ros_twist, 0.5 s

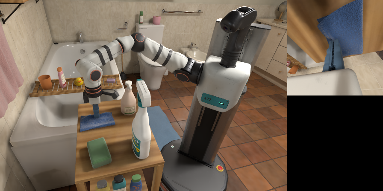R 417 -437 819, 0 0 -100, 72 70 0, 2. Camera 834 7 1334, -73 -38 -57, -49 87 5

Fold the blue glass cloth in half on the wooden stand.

twist: {linear: {x: 0.000, y: 0.005, z: -0.001}, angular: {x: 0.01, y: 0.01, z: -0.15}}
gripper: {position: 0.000}
